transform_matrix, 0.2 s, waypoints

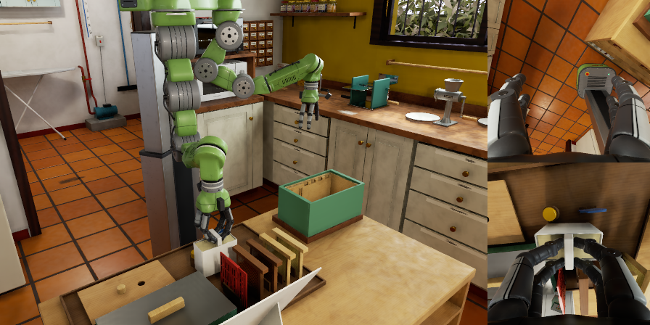R 333 -450 126, 0 0 -100, 55 83 0, 8, tips 18 -11 146, 18 12 146, -18 12 146, -18 -11 146. L 395 353 256, 0 0 -100, 0 -100 0, 126, tips 18 74 147, 18 -74 147, -18 -74 147, -18 74 147. Base. Camera 787 -1255 725, -38 85 -38, 92 40 -1
right matrix: -0.832 0.554 -0.004 0.333 0.554 0.832 0.001 -0.450 0.003 -0.002 -1.000 0.126; gripper: 0.008; thumb: 0.018 -0.011 0.146; index: 0.018 0.012 0.146; middle: -0.018 0.012 0.146; ring: -0.018 -0.011 0.146
left matrix: 1.000 -0.001 -0.002 0.395 -0.001 -1.000 0.001 0.353 -0.002 -0.001 -1.000 0.256; gripper: 0.126; thumb: 0.018 0.074 0.147; index: 0.018 -0.074 0.147; middle: -0.018 -0.074 0.147; ring: -0.018 0.074 0.147
base: 0.000 0.000 0.000

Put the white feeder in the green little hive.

right matrix: -0.832 0.554 -0.004 0.333 0.554 0.832 0.000 -0.451 0.003 -0.002 -1.000 0.144; gripper: 0.000; thumb: 0.018 0.012 0.133; index: 0.018 -0.021 0.126; middle: -0.018 -0.021 0.126; ring: -0.018 0.021 0.127
left matrix: 1.000 -0.001 -0.001 0.395 -0.001 -1.000 0.000 0.354 -0.001 0.000 -1.000 0.256
